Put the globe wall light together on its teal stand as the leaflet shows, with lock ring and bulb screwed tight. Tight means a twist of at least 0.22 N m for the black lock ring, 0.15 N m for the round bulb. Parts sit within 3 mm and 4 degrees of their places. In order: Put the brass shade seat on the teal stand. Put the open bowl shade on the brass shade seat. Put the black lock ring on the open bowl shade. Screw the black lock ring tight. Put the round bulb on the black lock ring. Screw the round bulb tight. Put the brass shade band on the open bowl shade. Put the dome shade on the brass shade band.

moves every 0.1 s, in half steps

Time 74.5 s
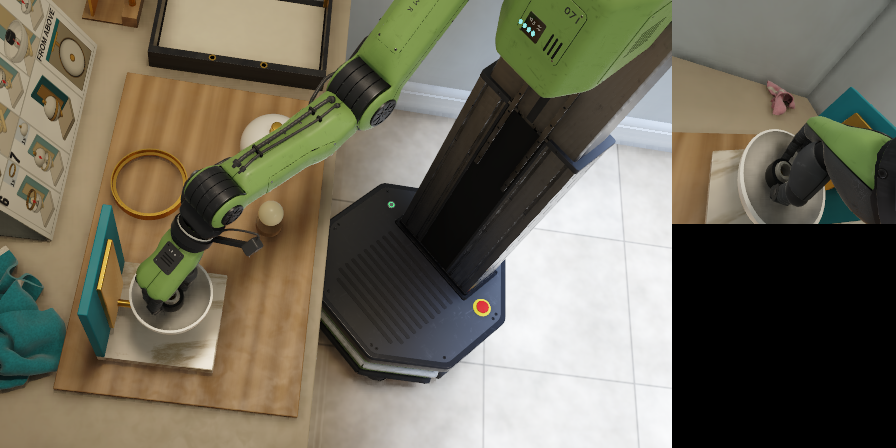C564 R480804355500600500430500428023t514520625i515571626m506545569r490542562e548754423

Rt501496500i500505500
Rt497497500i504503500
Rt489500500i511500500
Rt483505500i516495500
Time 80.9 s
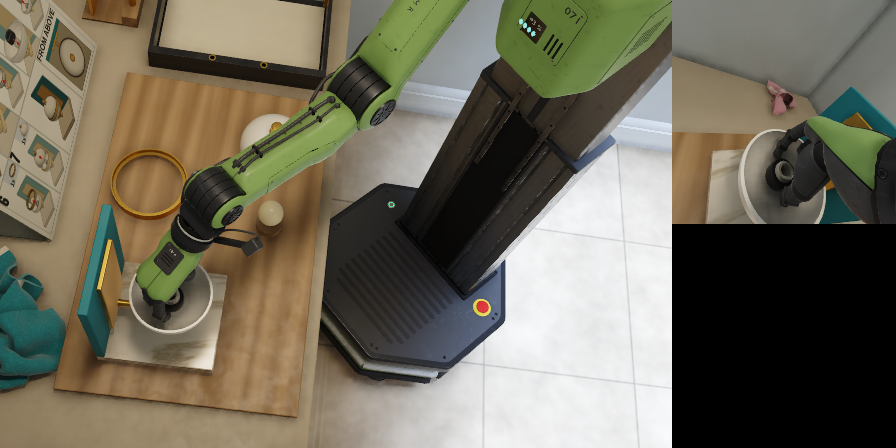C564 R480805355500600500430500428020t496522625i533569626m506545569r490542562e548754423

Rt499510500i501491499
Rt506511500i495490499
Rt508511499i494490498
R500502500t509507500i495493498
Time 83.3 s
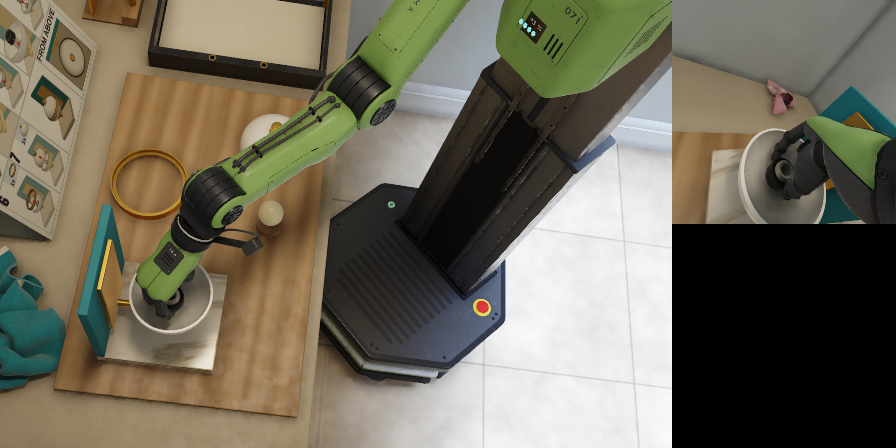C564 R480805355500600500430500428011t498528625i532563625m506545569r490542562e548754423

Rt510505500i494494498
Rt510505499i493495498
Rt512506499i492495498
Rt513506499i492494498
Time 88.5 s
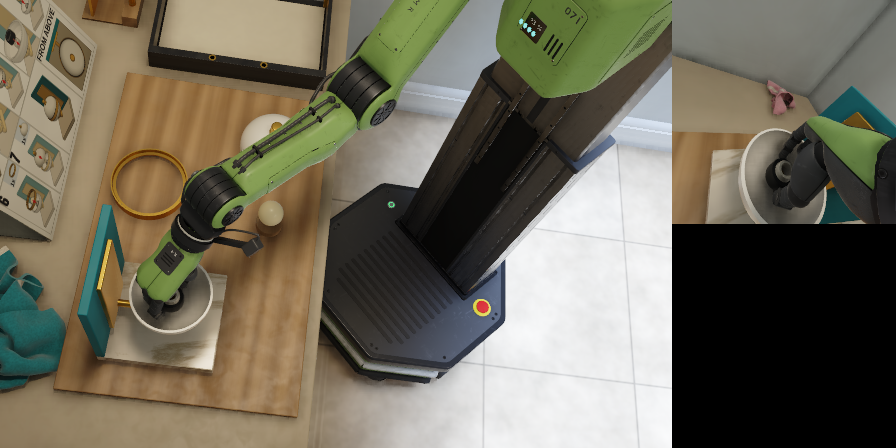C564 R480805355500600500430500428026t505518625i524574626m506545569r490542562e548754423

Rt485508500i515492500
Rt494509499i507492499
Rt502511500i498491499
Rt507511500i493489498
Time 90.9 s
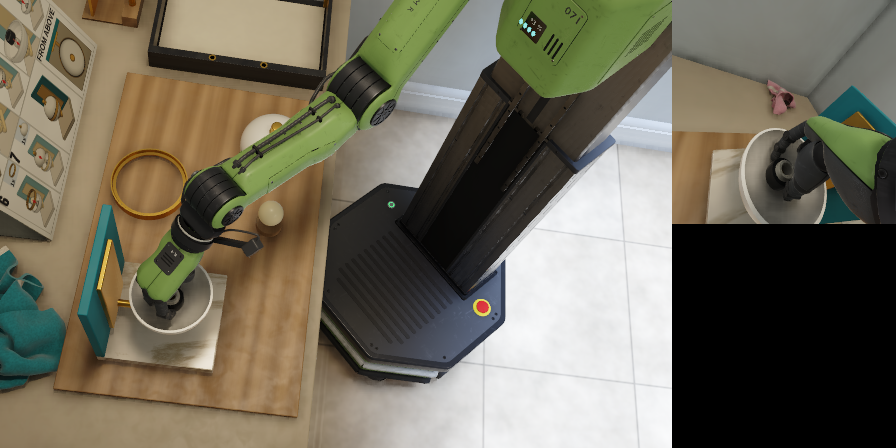C564 R480805355500600500430500428011t497528625i533563625m506545569r490542562e548754423

Rt509507500i495493499
Ri494494498
Rt511505500i494495498
Rt512506499i493495498
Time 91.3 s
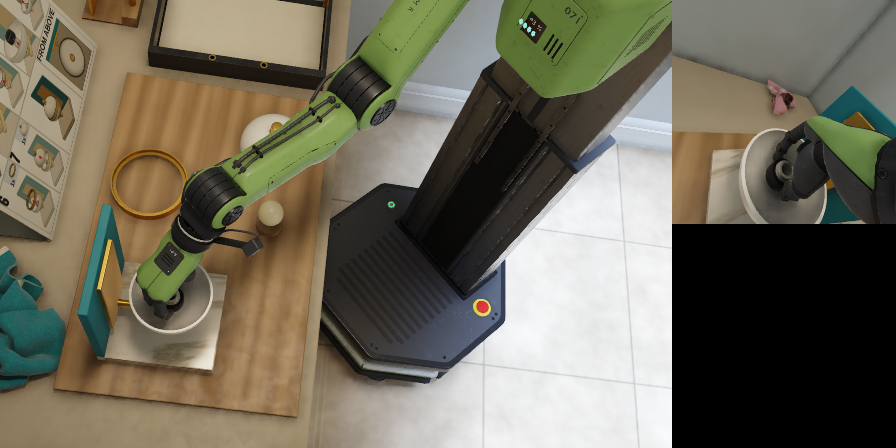C564 R480805355500600500430500428014t500526625i529565625m506545569r490542562e548754423

Rt512506499i492495498
Rt513507498i492494498
Rt512508498i492493498
Rt511509498i494492498
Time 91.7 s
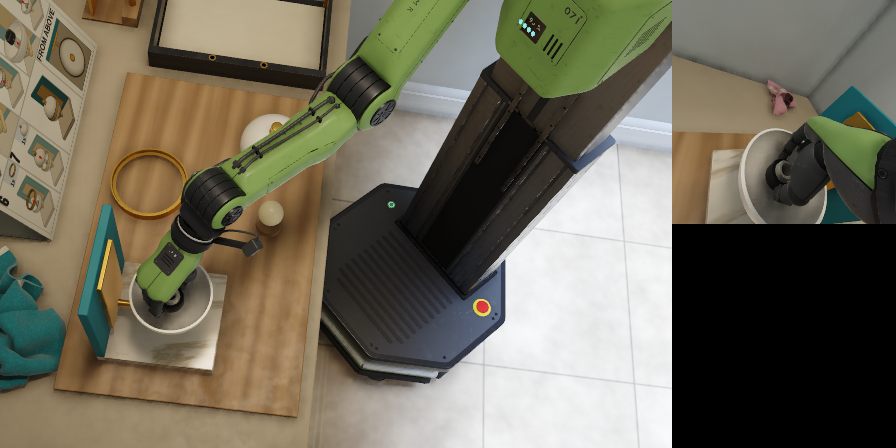C564 R480805355500600500430500428021t510521625i519569626m506545569r490542562e548754423

Rt509510498i496491498
Rt503499500i497502500
Rt502496500i499505500
Rt500496500i501505500
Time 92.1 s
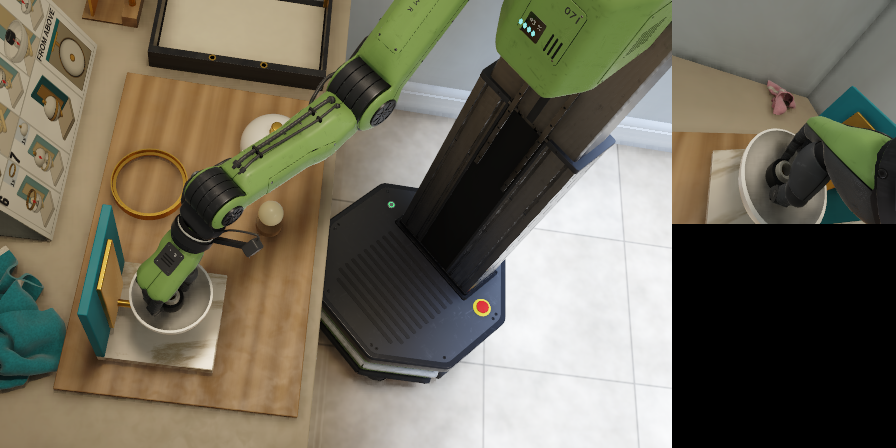C564 R480805355500600500430500428025t515519625i515573626m506545569r490542562e548754423

Rt494498500i507502500
Rt486502500i513498500
Rt482507500i516494500
Rt486509499i512492499
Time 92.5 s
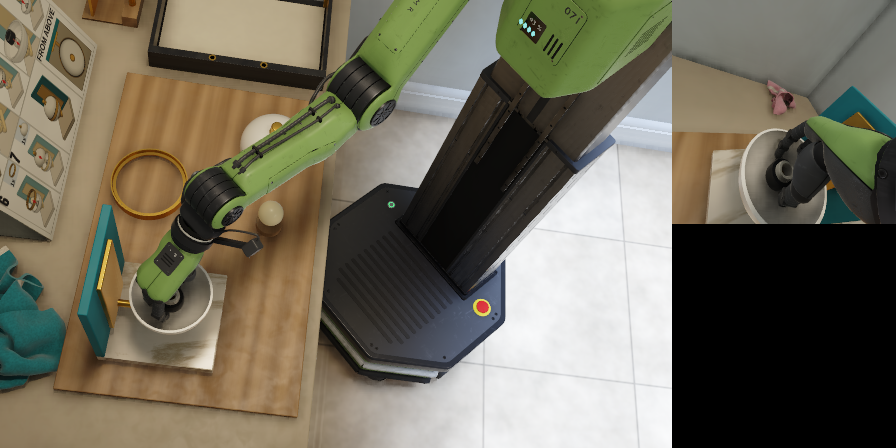C564 R480805355500600500430500428022t498521625i531571626m506545569r490542562e548754423

Rt495509499i505491499
Rt504510500i498490499
Rt508511500i494489498
Rt509507500i494493498
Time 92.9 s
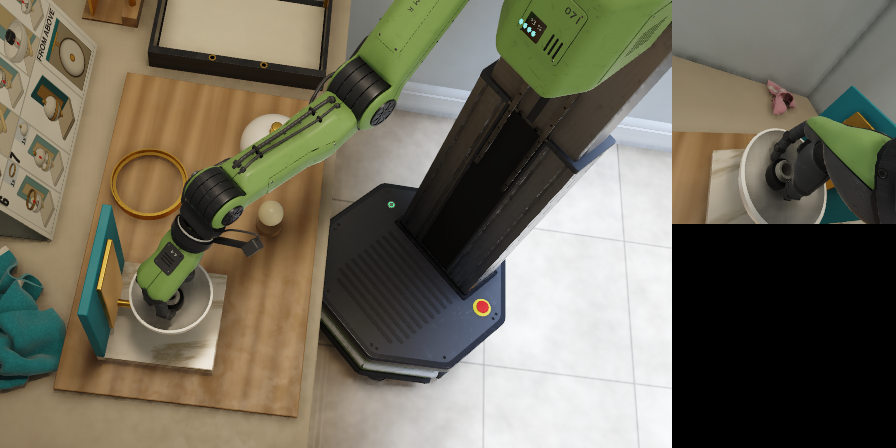C564 R480805355500600500430500428011t497528624i533563625m506545569r490542562e548754423

Rt509506500
Rt510506500i494494498
Rt510506499i493494498
Rt512506499i492495498
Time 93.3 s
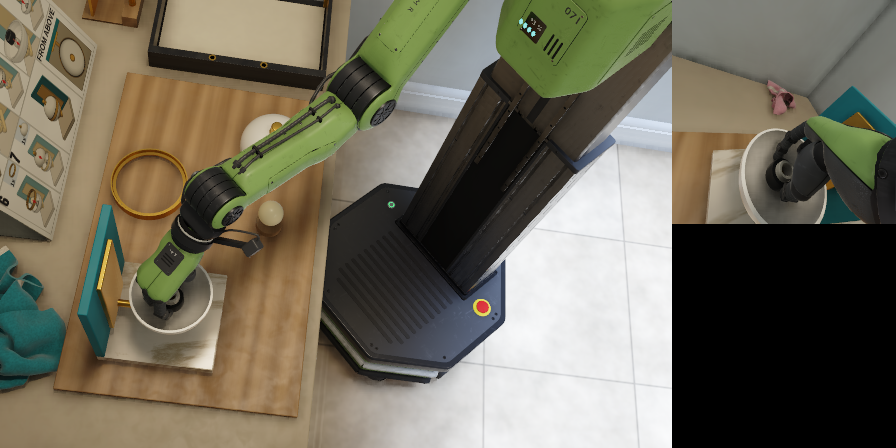C564 R480805355500600500430500428016t501525624i528566626m506545569r490542562e548754423

Rt512507499i491494498
Rt513508498i492493497
Rt512509498i493492498
Rt510510498i495491498
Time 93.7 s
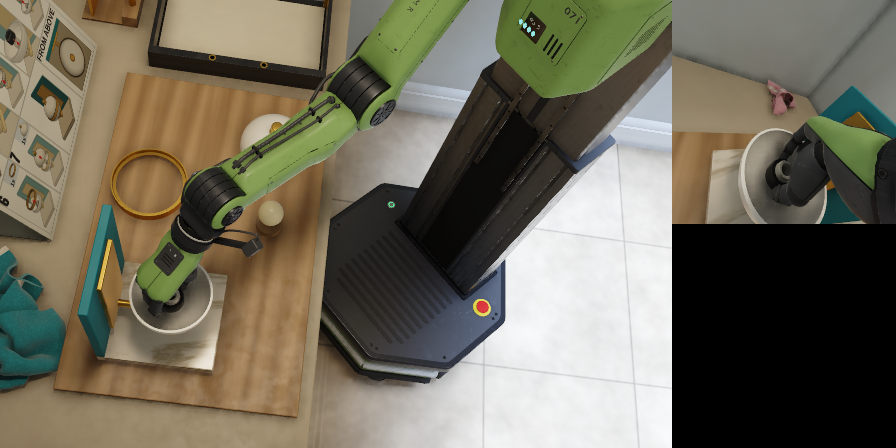C564 R480805355500600500430500428022t512521625i518570625m506545569r490542562e548754423

Rt504500500i496501500
Rt502497500i498504500
R500500500t501496500i500504500
Rt497497500i504503500
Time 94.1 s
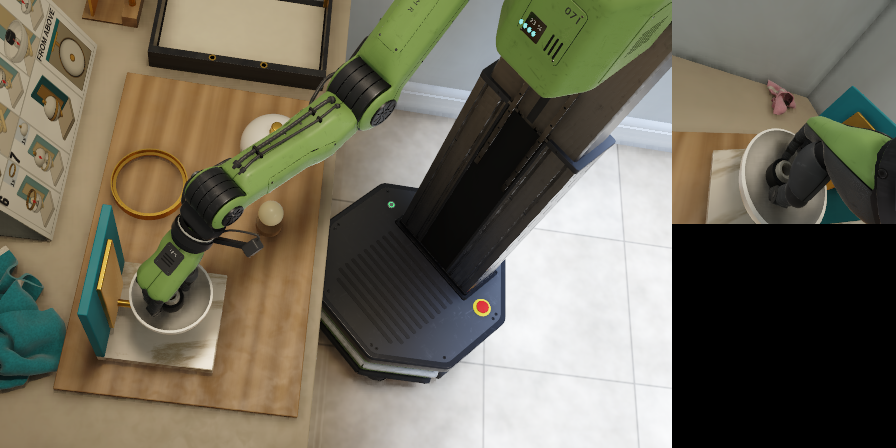C564 R480805355500600500430500428027t515518625i515574626m506545569r490542562e548754423

Rt489500500i511499500
Rt483505500i516495500
Rt483508500i515492500
Rt491509499i508492499
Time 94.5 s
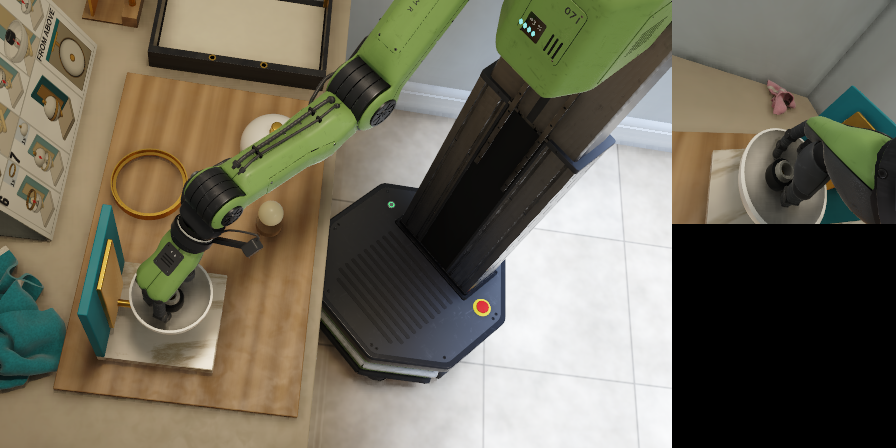C564 R480805355500600500430500428020t495522625i534568626m506545569r490542562e548754423

Rt501511500i500491499
Rt507512499i494490498
Rt508510499i494490498
Rt509506500i495493498
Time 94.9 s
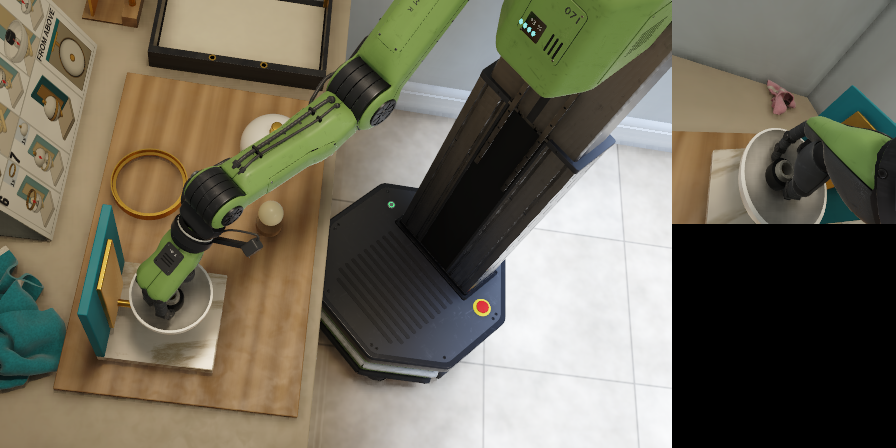C564 R480805355500600500430500428010t497529624i532563625m506545569r490542562e548754423

Rt509505500i494494498
Rt510505500i493495498
Rt512505499i493495498
Rt513506499i492495498
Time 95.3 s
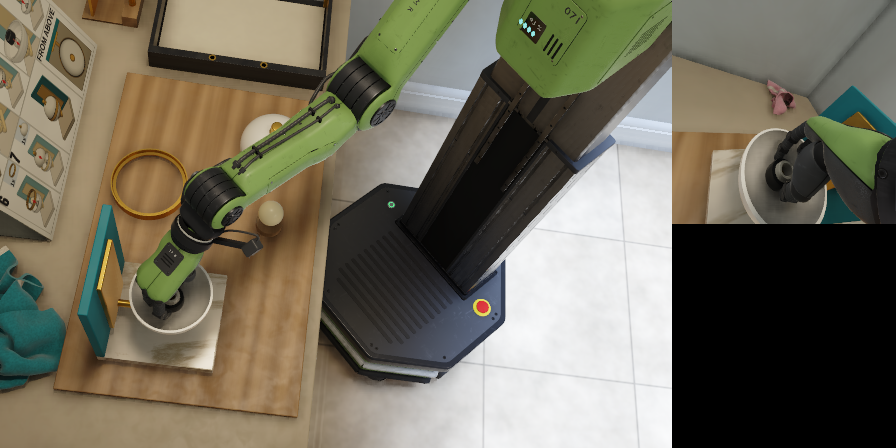C564 R480805355500600500430500428017t502524624i526567625m506545569r490542562e548754423

Rt513507499i492494498
Rt512508498i492493498
Rt511510498i494492498
Ri496491498
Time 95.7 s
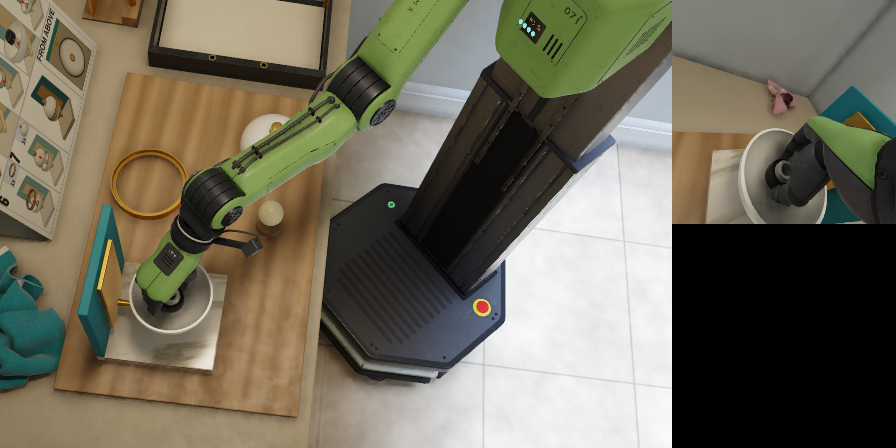C564 R480805355500600500430500428022t512521625i516570625m506545569r490542562e548754423

Rt504498500i498503500
Rt502496500i499505500
Rt499496500i502505500
Rt492499500i508501500
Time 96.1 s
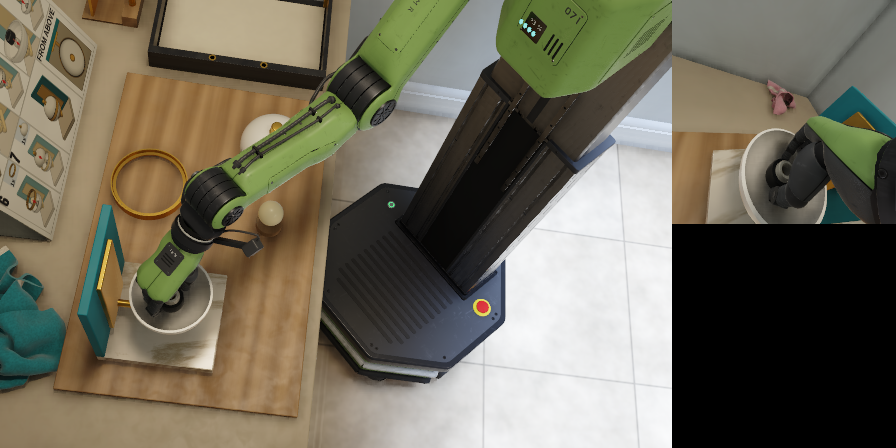C564 R480805355500600500430500428028t513517625i516575625m506545569r490542562e548754423

Rt485503500i515497500
Rt483508500i517493500
Rt488509500i511492500
Rt497510499i503491499
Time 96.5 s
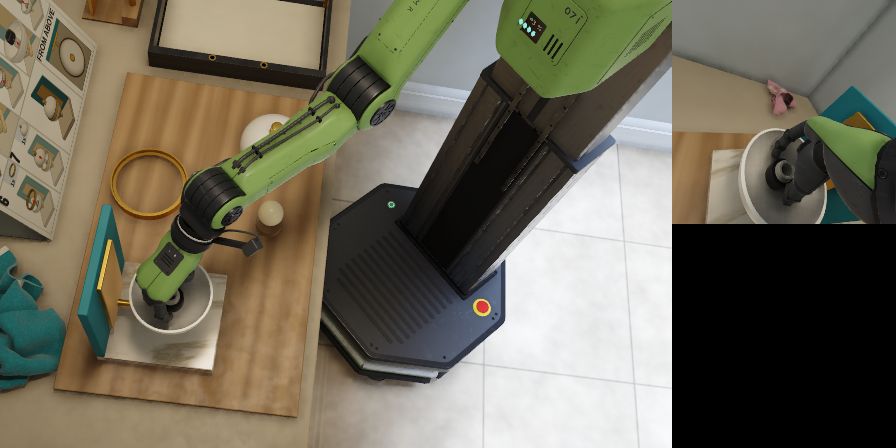C564 R480805355500600500430500428017t495524625i534567626m506545569r490542562e548754423

Rt505511499i496490498
Rt508511500i494489498
R500500500t509507500i495493498
Rt509506500i494494498
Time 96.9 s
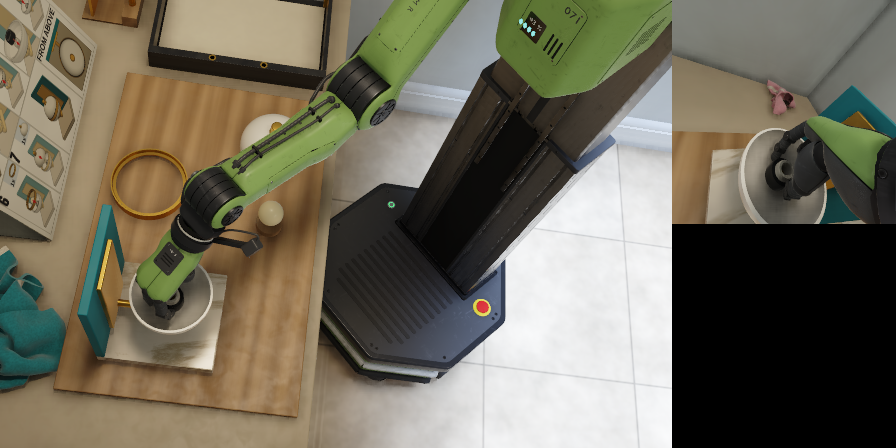C564 R480805355500600500430500428011t497528624i532563625m506545569r490542562e548754423

Rt510505500i493495498
Rt511505499i493495498
Rt512506499i492494498
Rt513507499i492494498
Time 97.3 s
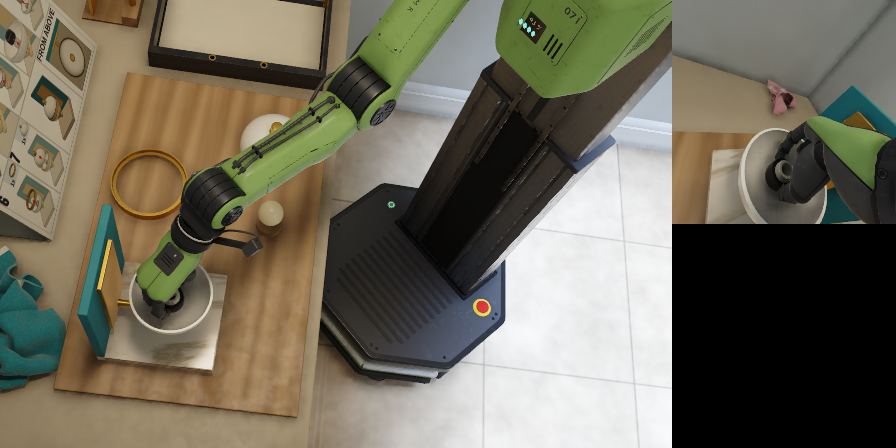C564 R480805355500600500430500428018t504523625i524568625m506545569r490542562e548754423

Rt512508498i492493498
Rt512509498i494492498
Ri496491498
Rt504499500i497502500
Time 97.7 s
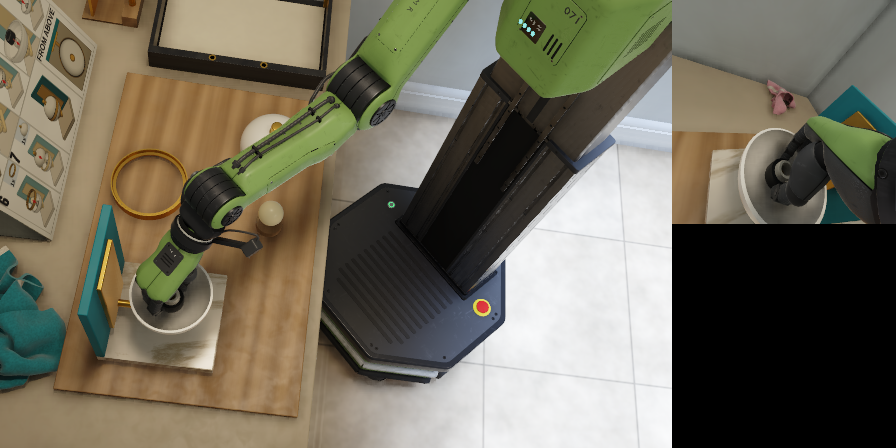C564 R480805355500600500430500428021t513521625i516570625m506545569r490542562e548754423

Rt502496500i498505500
Rt501496500i500505500
R500500500t495497500i505502500
Rt487501500i512498500
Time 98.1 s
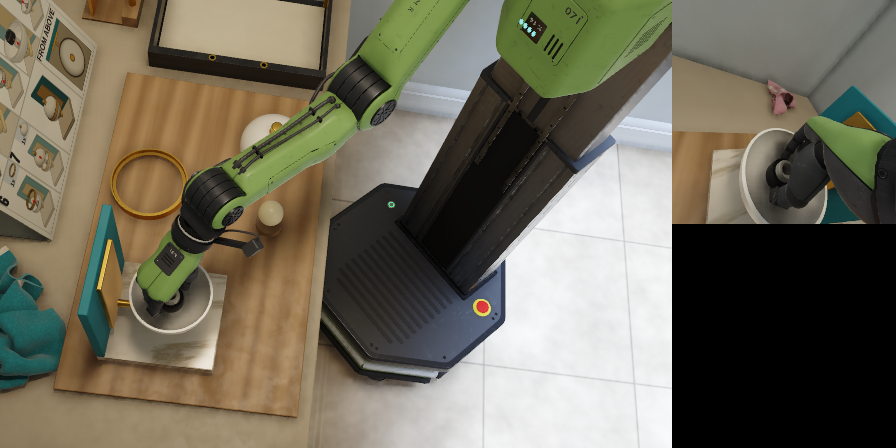C564 R480805355500600500430500428028t511517625i518575626m506545569r490542562e548754423

Rt483506500i517494500
Rt485508500i515492500
Rt494509499i507492499
Rt502511500i498491499
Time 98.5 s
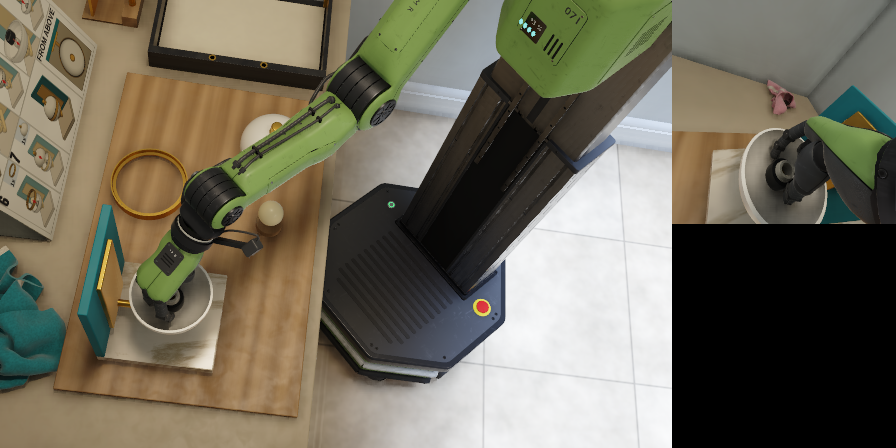C564 R480805355500600500430500428014t495526624i535565625m506545569r490542562e548754423

Rt507512500i493489498
Rt509507500
Rt509506500i495493498
Rt510506500i494494498
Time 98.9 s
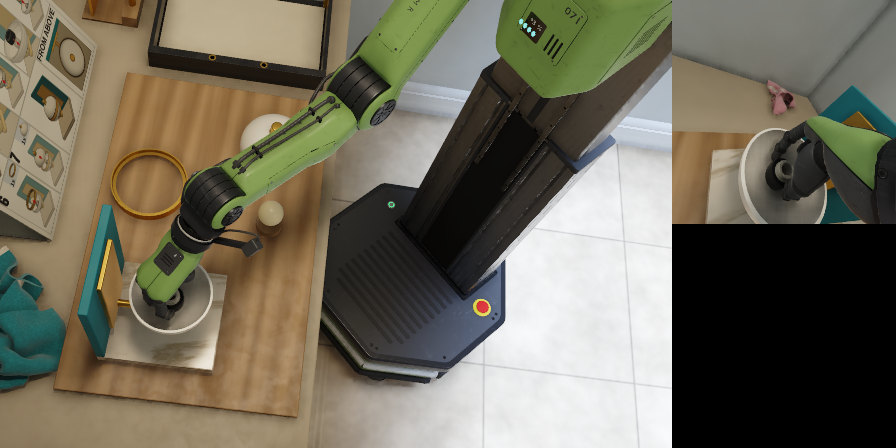C564 R480805355500600500430500428012t498527625i531564625m506545569r490542562e548754423

Rt510506499i493494497
Rt512506499i492495498
Rt513507499i492494498
Rt513508498i492493498
